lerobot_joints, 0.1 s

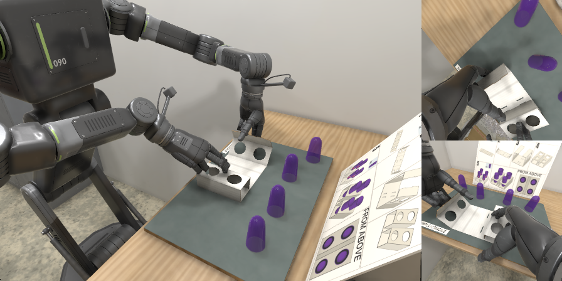R joints 67 25 -96 107 -159 57 -68, 448 61 921, 3 51 -86, 100 0 4, 96, tips 15 -12 123, 24 106 124, 6 106 125, -10 40 66, -22 39 60. L joints 59 40 -60 84 72 -90 126, 509 191 926, -1 -71 -71, -1 -71 71, 96, tips 15 12 123, 24 -105 124, 6 -106 125, -10 -40 66, -21 -39 60. Torso joints 368. Base. Camera 789 -456 1359, -46 73 -52, 85 52 -3
{"right_j1.pos": 67.3, "right_j2.pos": 25.3, "right_j3.pos": -95.7, "right_j4.pos": 107.0, "right_j5.pos": -159.4, "right_j6.pos": 56.6, "right_j7.pos": -68.5, "right_grip.pos": 100, "right_thumb_x.pos": 14.9, "right_thumb_y.pos": -12.2, "right_thumb_z.pos": 122.7, "right_index_x.pos": 23.5, "right_index_y.pos": 105.5, "right_index_z.pos": 124.3, "right_middle_x.pos": 6.5, "right_middle_y.pos": 106.5, "right_middle_z.pos": 125.0, "right_ring_x.pos": -10.0, "right_ring_y.pos": 40.1, "right_ring_z.pos": 66.1, "right_little_x.pos": -21.6, "right_little_y.pos": 39.0, "right_little_z.pos": 59.9, "left_j1.pos": 58.5, "left_j2.pos": 39.8, "left_j3.pos": -60.1, "left_j4.pos": 83.6, "left_j5.pos": 71.7, "left_j6.pos": -90.3, "left_j7.pos": 126.1, "left_grip.pos": 100, "left_thumb_x.pos": 15.1, "left_thumb_y.pos": 12.3, "left_thumb_z.pos": 123.0, "left_index_x.pos": 23.8, "left_index_y.pos": -105.5, "left_index_z.pos": 124.4, "left_middle_x.pos": 6.1, "left_middle_y.pos": -106.0, "left_middle_z.pos": 125.4, "left_ring_x.pos": -10.1, "left_ring_y.pos": -39.9, "left_ring_z.pos": 65.6, "left_little_x.pos": -21.2, "left_little_y.pos": -39.3, "left_little_z.pos": 59.9, "t1.pos": 368.5, "forward.pos": 0.0, "left.pos": 0.0, "turn_left.pos": 0.0}

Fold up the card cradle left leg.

{"right_j1.pos": 67.2, "right_j2.pos": 25.0, "right_j3.pos": -96.1, "right_j4.pos": 105.6, "right_j5.pos": -156.8, "right_j6.pos": 55.7, "right_j7.pos": -69.2, "right_grip.pos": 100, "right_thumb_x.pos": 14.9, "right_thumb_y.pos": -12.3, "right_thumb_z.pos": 122.6, "right_index_x.pos": 23.5, "right_index_y.pos": 105.7, "right_index_z.pos": 124.3, "right_middle_x.pos": 1.3, "right_middle_y.pos": 102.7, "right_middle_z.pos": 126.9, "right_ring_x.pos": -10.1, "right_ring_y.pos": 40.0, "right_ring_z.pos": 66.6, "right_little_x.pos": -21.2, "right_little_y.pos": 39.3, "right_little_z.pos": 60.4, "left_j1.pos": 57.9, "left_j2.pos": 39.3, "left_j3.pos": -60.3, "left_j4.pos": 83.1, "left_j5.pos": 71.2, "left_j6.pos": -89.3, "left_j7.pos": 126.0, "left_grip.pos": 100, "left_thumb_x.pos": 15.0, "left_thumb_y.pos": 12.0, "left_thumb_z.pos": 123.1, "left_index_x.pos": 23.6, "left_index_y.pos": -105.2, "left_index_z.pos": 124.4, "left_middle_x.pos": 6.4, "left_middle_y.pos": -106.0, "left_middle_z.pos": 125.6, "left_ring_x.pos": -10.3, "left_ring_y.pos": -40.5, "left_ring_z.pos": 65.9, "left_little_x.pos": -21.6, "left_little_y.pos": -39.4, "left_little_z.pos": 59.9, "t1.pos": 368.2, "forward.pos": 0.0, "left.pos": 0.0, "turn_left.pos": 0.0}
